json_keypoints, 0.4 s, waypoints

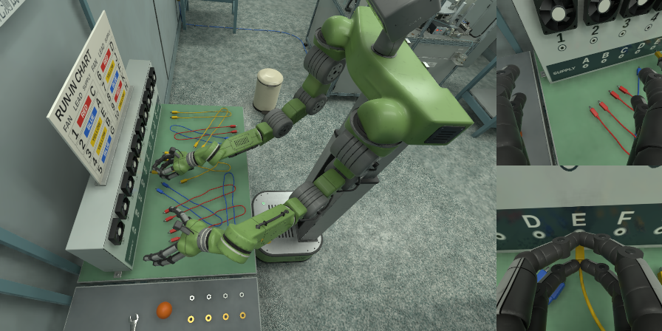R 703 30 70, 88 -1 -47, -2 -100 0, 0, tips 18 -4 145, 18 5 145, -18 8 147, -18 -7 146. L 617 349 215, 78 -28 -56, -34 -94 0, 126, tips 18 74 147, 18 -74 147, -18 -74 147, -18 74 147. Base. Camera 473 593 941, -13 -55 -82, -99 7 11
{"right": {"points": [597.2, 31.6, 126.3, 703.3, 40.0, 70.1, 703.0, 20.0, 70.0], "thumb": [18.4, -4.1, 145.0], "index": [18.4, 4.8, 145.4], "middle": [-18.4, 8.2, 146.5], "ring": [-18.4, -7.1, 146.2]}, "left": {"points": [523.6, 383.2, 282.2, 591.8, 280.4, 215.1, 641.8, 417.7, 214.6], "thumb": [18.4, 74.0, 146.6], "index": [18.4, -74.0, 146.6], "middle": [-18.4, -74.0, 146.6], "ring": [-18.4, 74.0, 146.6]}, "base": [0.0, 0.0, 0.000]}

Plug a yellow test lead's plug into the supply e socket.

{"right": {"points": [610.7, 31.3, 125.9, 716.8, 40.0, 69.7, 716.6, 20.0, 69.7], "thumb": [18.4, 26.1, 123.3], "index": [18.4, -37.9, 109.8], "middle": [-18.4, -37.6, 108.9], "ring": [-18.4, 37.7, 109.3]}, "left": {"points": [523.2, 383.0, 282.6, 591.3, 280.2, 215.4, 641.4, 417.4, 214.9], "middle": [-18.4, -74.1, 146.5], "ring": [-18.4, 74.1, 146.5]}, "base": [-0.1, 0.0, 0.000]}
